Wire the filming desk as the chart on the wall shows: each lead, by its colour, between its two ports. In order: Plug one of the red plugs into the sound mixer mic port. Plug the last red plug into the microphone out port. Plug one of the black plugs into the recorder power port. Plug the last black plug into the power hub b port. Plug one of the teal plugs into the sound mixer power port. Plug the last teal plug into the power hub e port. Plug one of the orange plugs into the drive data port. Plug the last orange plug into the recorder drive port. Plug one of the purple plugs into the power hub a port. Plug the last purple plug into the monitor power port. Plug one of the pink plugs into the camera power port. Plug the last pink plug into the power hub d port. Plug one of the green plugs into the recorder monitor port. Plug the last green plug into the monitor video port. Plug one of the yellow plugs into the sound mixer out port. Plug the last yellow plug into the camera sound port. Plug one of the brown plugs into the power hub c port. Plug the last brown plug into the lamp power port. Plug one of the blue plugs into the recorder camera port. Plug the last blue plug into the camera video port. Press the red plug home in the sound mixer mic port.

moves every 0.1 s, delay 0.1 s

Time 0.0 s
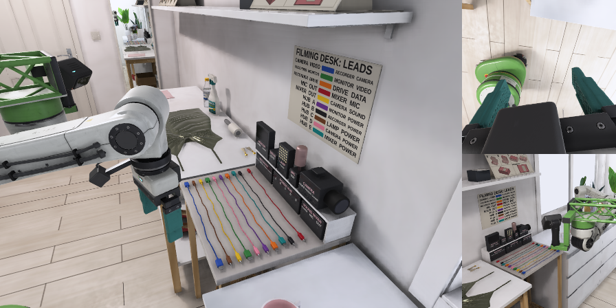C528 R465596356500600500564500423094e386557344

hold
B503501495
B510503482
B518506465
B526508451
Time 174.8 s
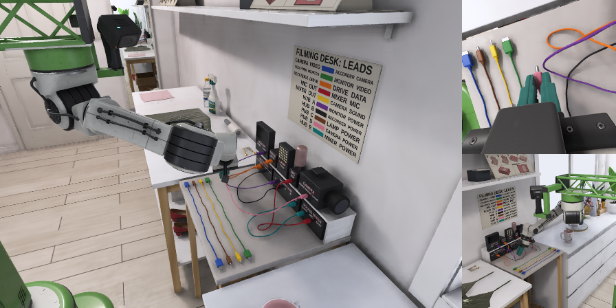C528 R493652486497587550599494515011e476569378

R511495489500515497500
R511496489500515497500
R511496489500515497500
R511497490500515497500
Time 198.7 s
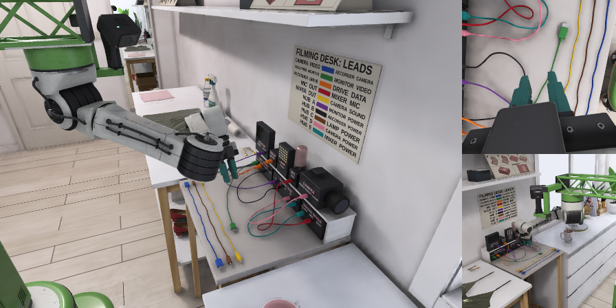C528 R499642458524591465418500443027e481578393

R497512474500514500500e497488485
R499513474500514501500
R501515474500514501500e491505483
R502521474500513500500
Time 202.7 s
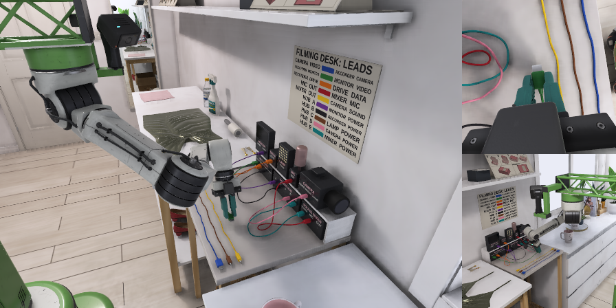C528 R497662439515591461407500464018e473585381

R487491522500484500500
R486492524500484500500
R486493526500484500500
R488492526500484500500e511494519
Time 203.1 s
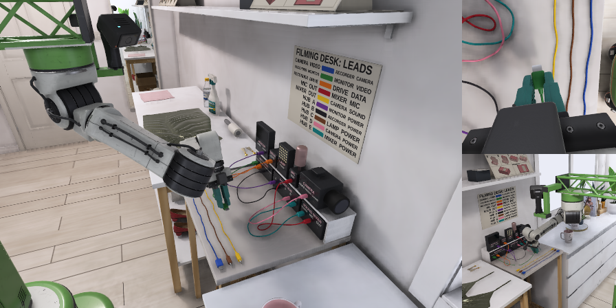C528 R492658449524591465418500443018e477583387

R490491525500484500500
R492490524500485500500
R493488524500485500500
R495487524500485500500e509489517
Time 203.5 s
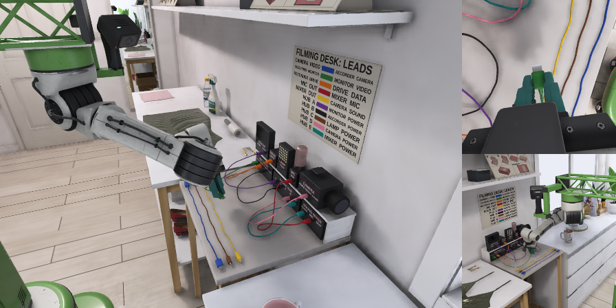C528 R488654459532591472433500426018e482580395

R496486524500485500500
R497486525500485501500
R497486525500484501500
R499487525500484500500e507487517
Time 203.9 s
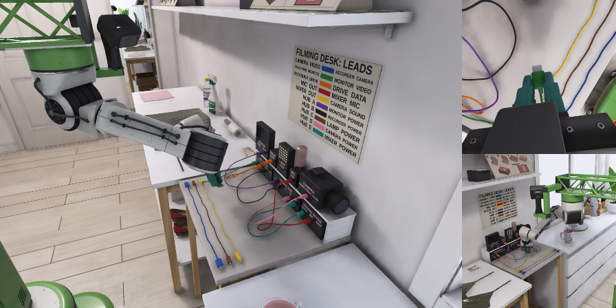C528 R487648470537591479451500413018e485576402

R500487526500485500500
R501488527500485500500
R501489527501485500500
R501491526501485500500e504489515
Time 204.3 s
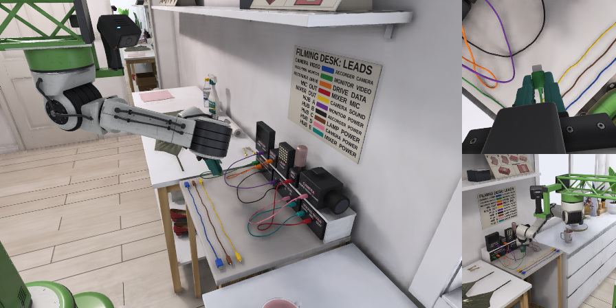C528 R487643482540591488473500404018e488571409

R502492527500485500500
R506493531500484500500
R510494535500483500500
R516495537501483500500e502490519
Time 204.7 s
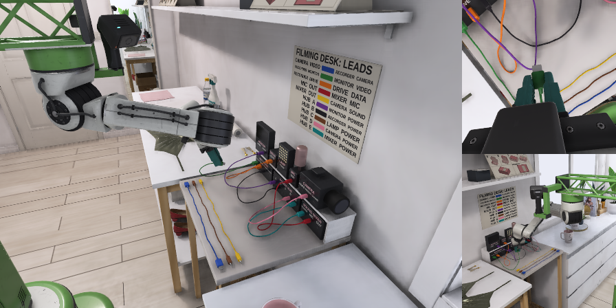C528 R489640494542591498496500400018e489567417

R520497538501483500500
R525498536501484500500
R528499533500486500500e501495516
R530499528500489500500
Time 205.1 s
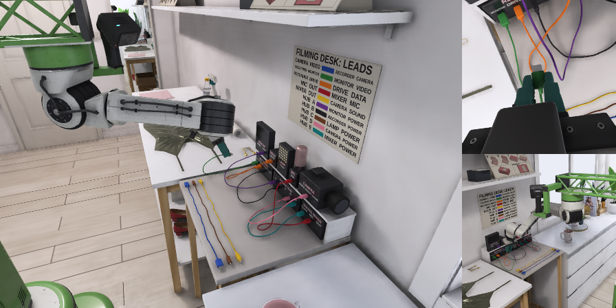C528 R499639510541591508520500402018e490564424

R531500523501491500500e500498511
R533503520501493500500
R534505519501494499500e500501514
R531506515500496499500
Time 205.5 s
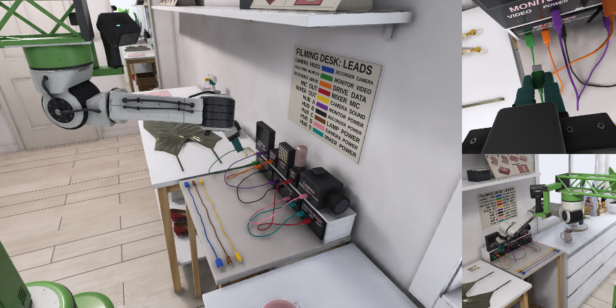C528 R512640520539591514532500405018e490564430

R527505511500498500500
R519504507
R511504504
R505501501
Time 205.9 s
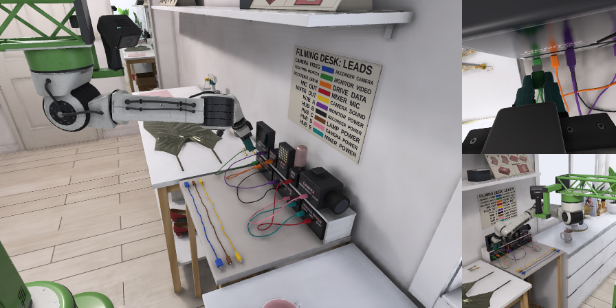C528 R523642524539591515535500406018e490565434

R502499500
hold
hold
R501500500
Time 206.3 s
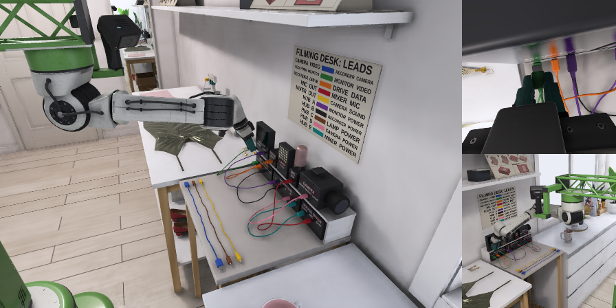C528 R523642524539591515535500406018e490565434

R502499501
R503500502
R504500502e500497504
R504500501
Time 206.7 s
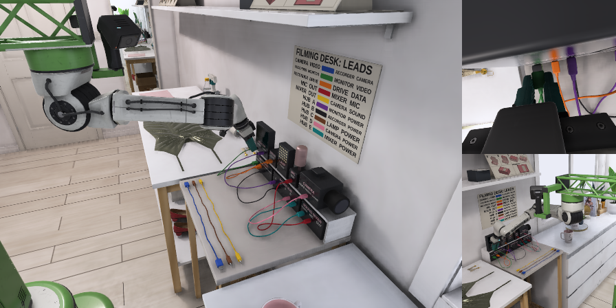C528 R525642525539591515535500406018e490565435

R503499501
R503500501
R504500501
R505500502
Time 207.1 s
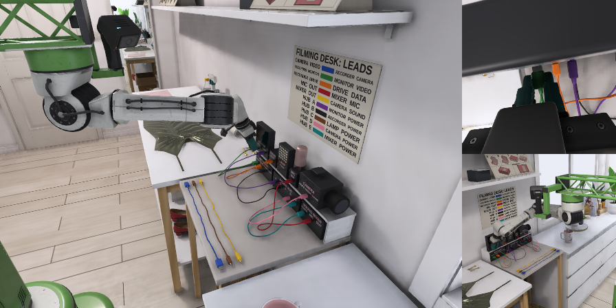C528 R526642525539591515535500406018e490565435

R506500502
R506500502
R507500502
hold
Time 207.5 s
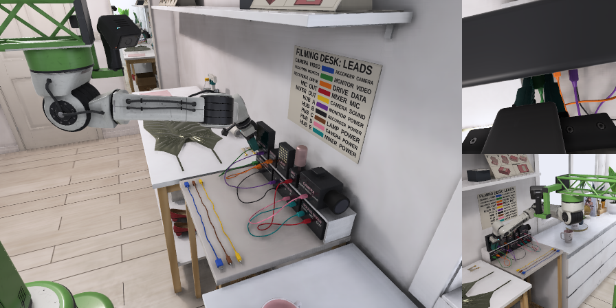C528 R527642526539591515535500406018e489565436

R505499501
hold
hold
R503499500
R501499500
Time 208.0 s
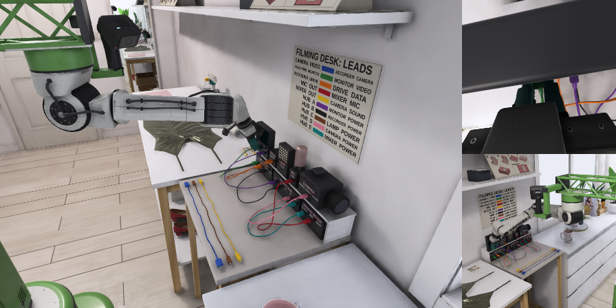C528 R527642526538591514535500406018e489565436

R500499499
R499499499
R499499498500500499500
hold
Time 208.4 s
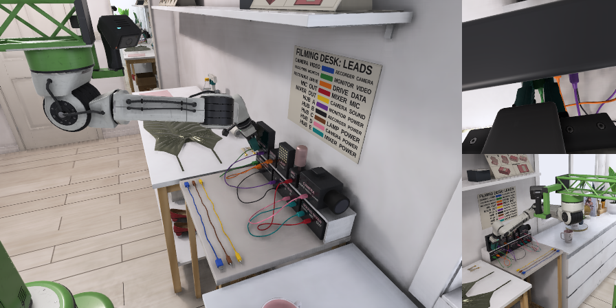C528 R527642526539591515535500406018e490565435

hold
R499499499500500500515
R499499499500500500509
hold
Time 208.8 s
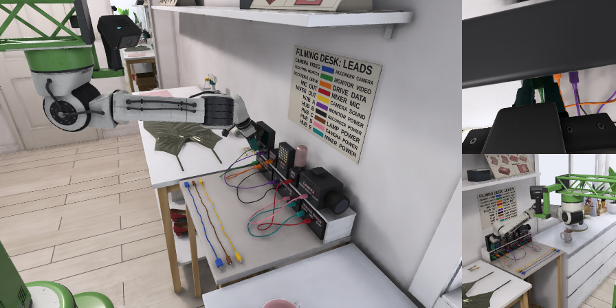C528 R527642526540590516536501407018e490565435

R499499499499501500500
hold
hold
hold
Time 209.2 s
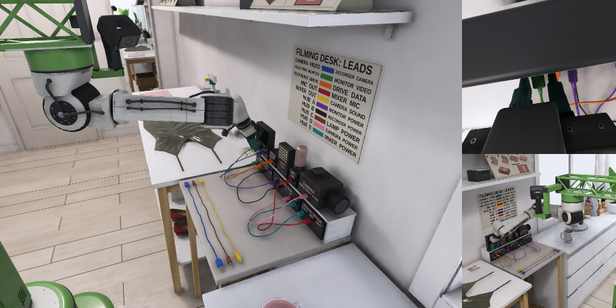C528 R527642526540591515535500406027e490565435

hold
R498493499
R495486497
R490481493500501500500e502486492
R485480488500503500503
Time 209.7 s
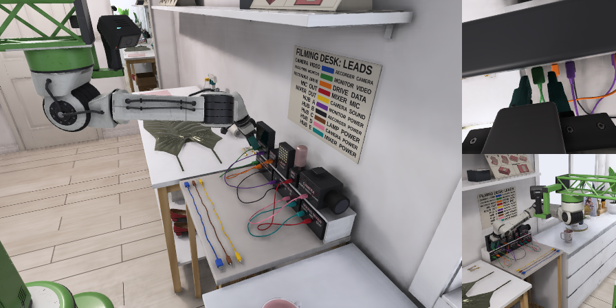C528 R525637524540591515535500406027e490562433

R483482476500509500500
R484486465500514500500e502490475
R486492460500516500500
R488496460500516501497
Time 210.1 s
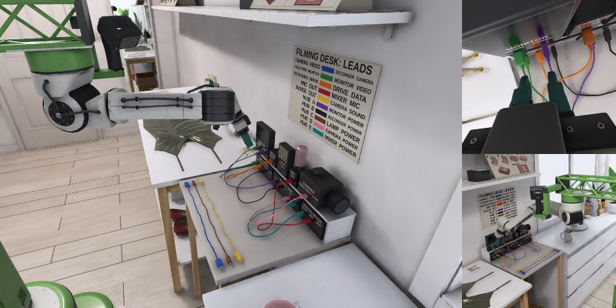C528 R518631513542590509521500402028e490558426

R490499461500516501500e500498476
R491501463499516500492
R491501463499515500500
R492501461500515500500e497500475
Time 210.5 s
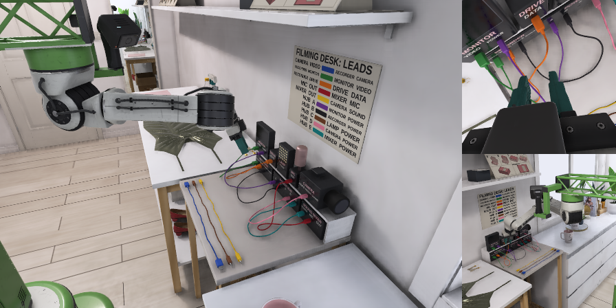C528 R514631497543591499498500400026e490557416

R494500461500515500500
R495502462500515500500
R495504463500514501500e495502476
R496503463499514501500
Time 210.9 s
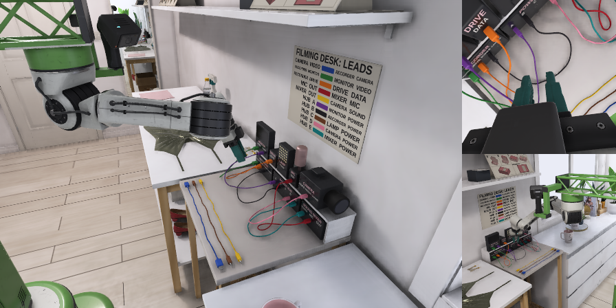C528 R511632479541591489473501404022e487558402

R496502463499515500503
R496503462500515500500e492501475
R495503461500515500500
R495503461500515500500
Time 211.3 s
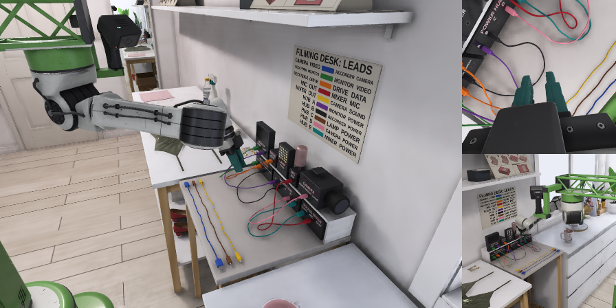C528 R509633462537591480453500412025e483559391

R494505460500515500495
R494507458499515500500e486503472
R495509456499516500500
R495510455500516500505e483502471
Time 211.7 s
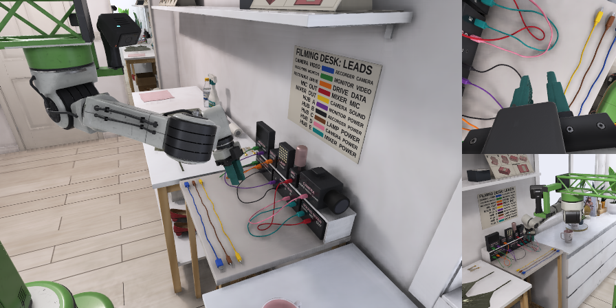C528 R506636444532591472434500425025e477561379

R495512455500516500500
R496511456500515500500
R497514457500515500500e480506475
R497517459500514500500
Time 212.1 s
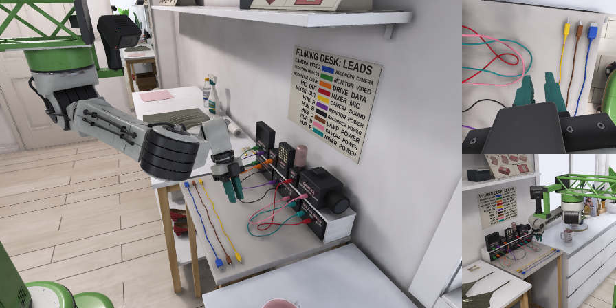C528 R504642425525591466419501442020e468563366

R498518463500512500500
R499519466500510501500
R499523469499509500500e486510487
R500528472500509500500
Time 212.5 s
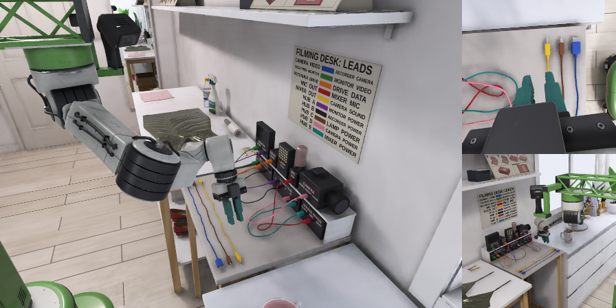C528 R503650410519591462410500456020e460568359

R501530476500507500500e483528491
R502527480500505500500
R502521487500503500500
R501513492500502500500
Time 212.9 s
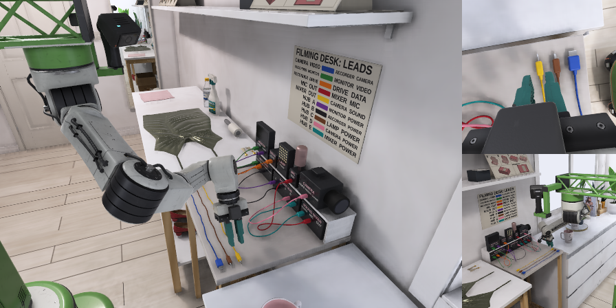C528 R504662402515591461407500464020e455577356

R500505497
hold
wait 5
R501501500
R501503500
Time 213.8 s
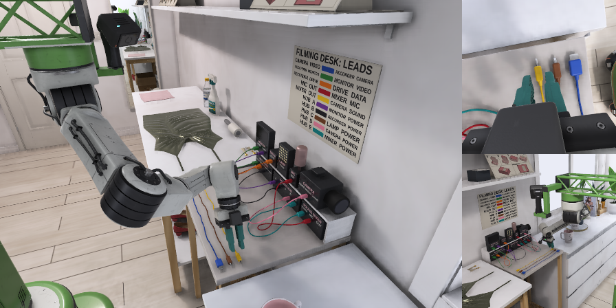C528 R504663401515591461407500465020e454578356

R501507499e497512500
R502509498e494517500
R502510498e493517501
R502509497
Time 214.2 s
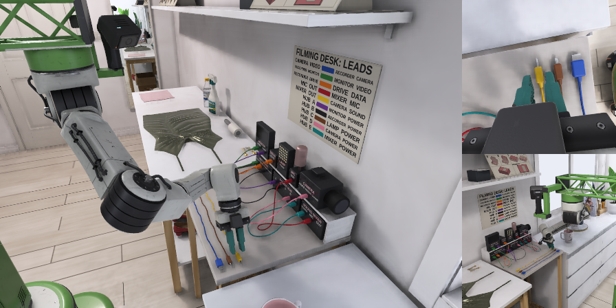C528 R505666400515591461407500464020e453583356

R500508498e496510501
R500505499
hold
hold
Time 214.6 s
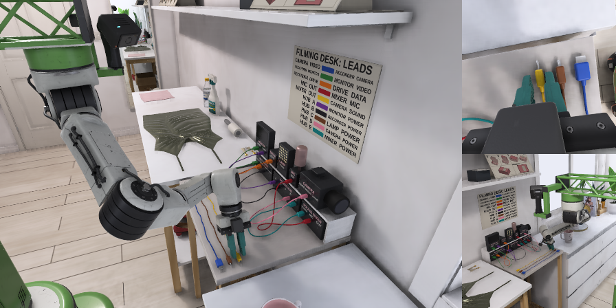C528 R505670400515591461406500465020e451586357

hold
R500499500500500500480
hold
hold
R500500500
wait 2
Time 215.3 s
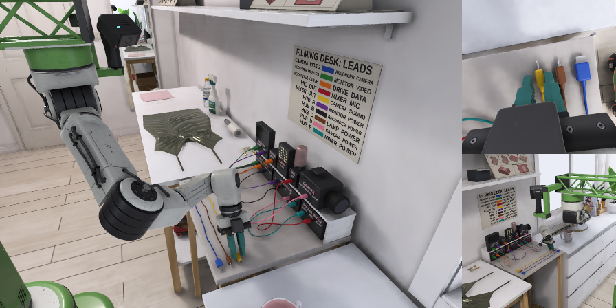C528 R505669400515591461407500465012e451586357

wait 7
R500501500
hold
hold
R501495498
R503489494500499500500
R508485487500497499500
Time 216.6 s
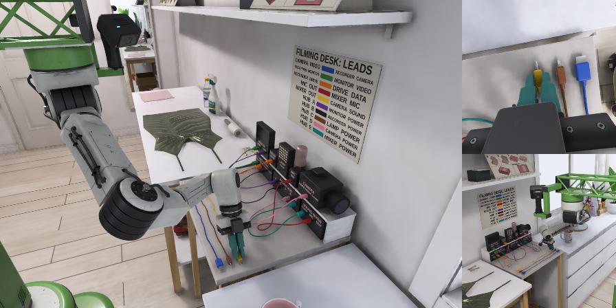C528 R505668399515591461407500464011e451585356

R513485481500496500500
R519486473500493500500e495479489
R524489468500489500500
R527492467500487500500
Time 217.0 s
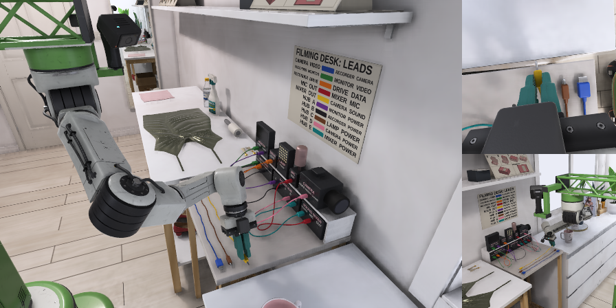C528 R512662390518591462410500456011e448577351

R528493471500486500500e495483493
R526495479500486499500
R523495485500486499500
R522496489500486500500
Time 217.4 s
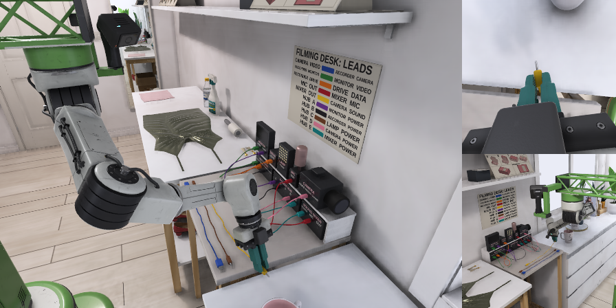C528 R523660379526591467421500439011e447571349

R524495492500485500500e505489501
R523496495500484499500
R522497496500484499500
R522497498500485500500
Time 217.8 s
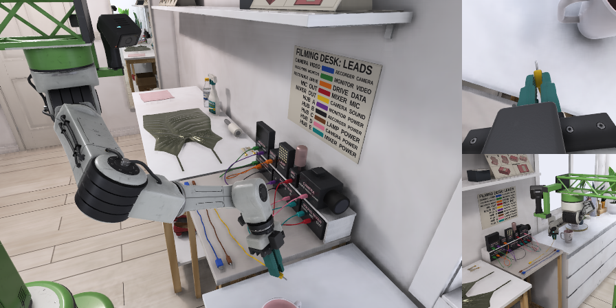C528 R533658375533591473437500423011e449568349

R521497501500484500500e509492505
R519498504500484500500
R517498506500485500500
R516500510500485500500
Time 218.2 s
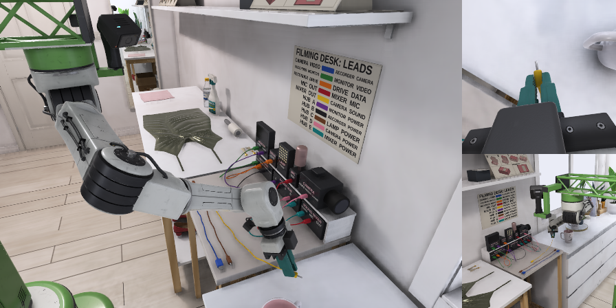C528 R542658376538591481456500410011e452565352

R514500514500485500500
R512501517501484500500e509496507
R510501520501484500500
R509500522500485499500
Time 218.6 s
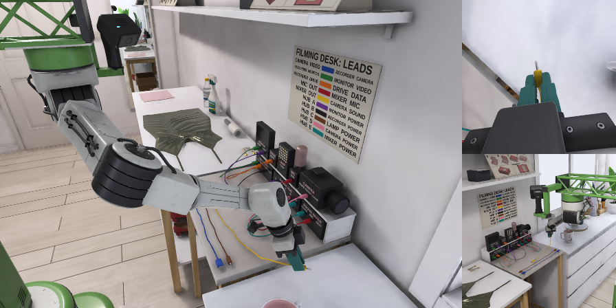C528 R548658382541591491478500402011e456563355

R509500525500485499500
R510500526500485500500
R511501527500485500500e516495514
R510501530500484500500
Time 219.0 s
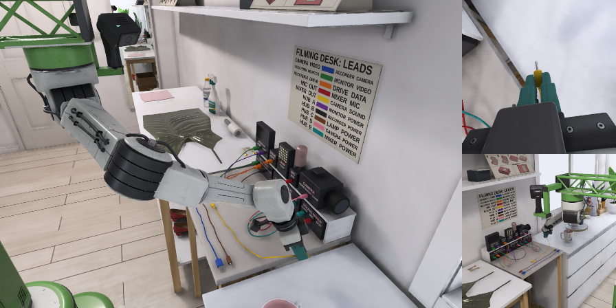C528 R552658393542591500501500400011e461563359

R509501532500483500500
R509503536500482500500
R510505538500483500500e515509518
R512505534500488500500
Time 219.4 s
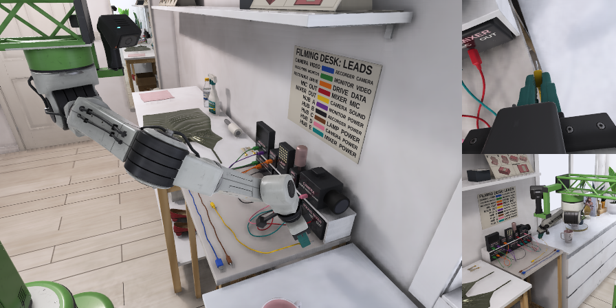C528 R556660407541591511526500404011e468563366

R513505526500493500500
R512503516
R508503509500499500500
R504501504
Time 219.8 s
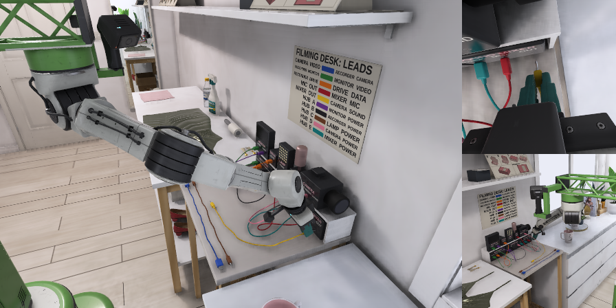C528 R562662417540591515535500406011e473566373

hold
hold
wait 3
R501499499
hold
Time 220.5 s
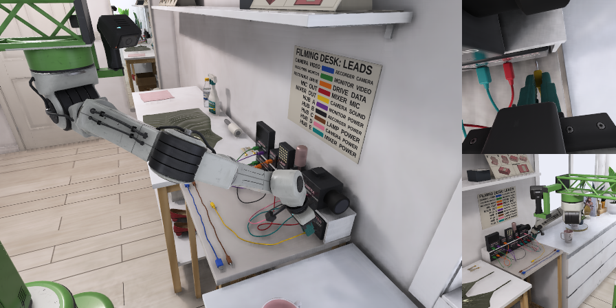C528 R562662418539591515535500406011e473566373

hold
hold
R499499502
R499499504
R500499503
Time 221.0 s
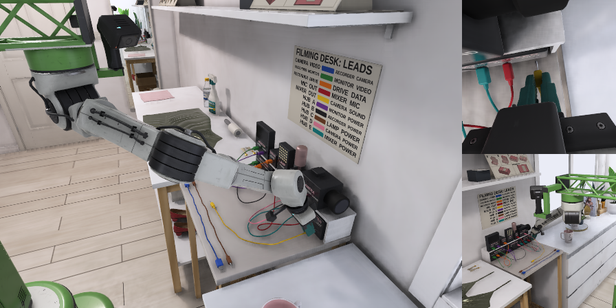C528 R563662418539591515535500406011e473566373

R500499502
hold
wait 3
R501500500
hold
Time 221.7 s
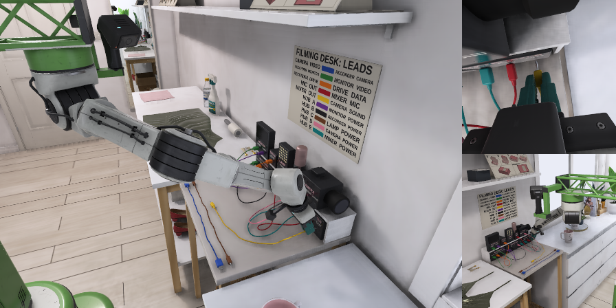C528 R563661419539591515535500406011e474566374

R501499500
R501499500
R502499501
R503499501
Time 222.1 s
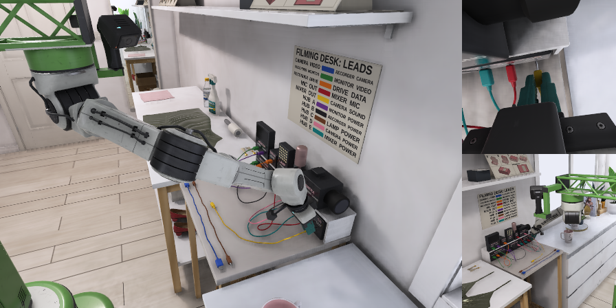C528 R563661419539591515535500406011e474566374

R503499501
R503499501
R504499502
R504499502
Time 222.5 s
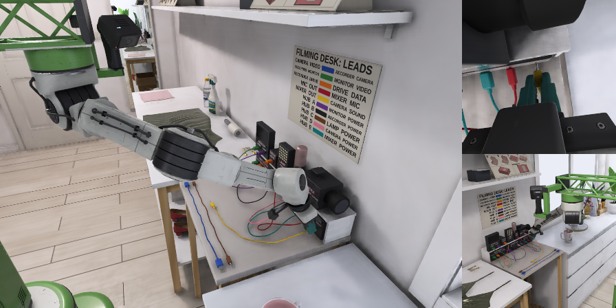C528 R565661419539591514535500406011e475567375

R504500502
R504500502
R504499502
R505499502
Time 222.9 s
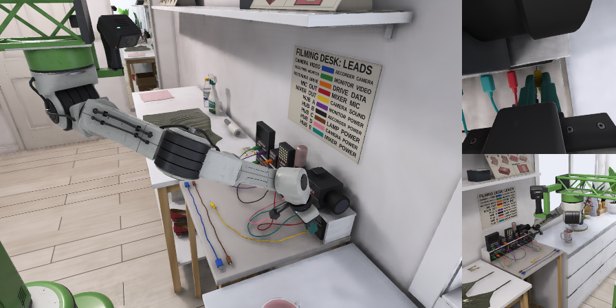C528 R566661419539591515535500406011e475567376

R506499502
R506500502
hold
hold
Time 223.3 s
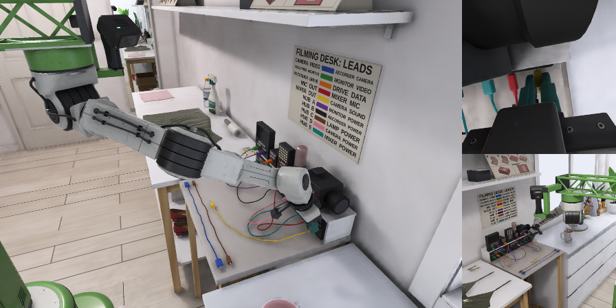C528 R567661420539591514535500406011e476567377

hold
R504500502
hold
R504500502
hold
R505500502
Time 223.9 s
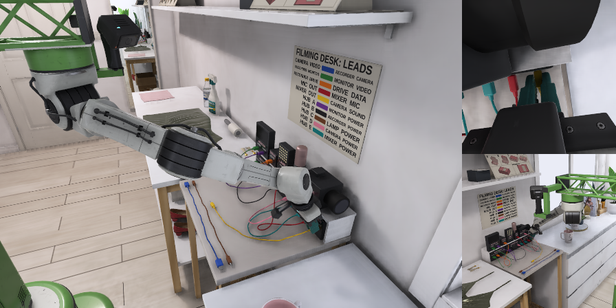C528 R567661420538591514535500406011e476567378

hold
hold
R503500501
R501500500
R499500500
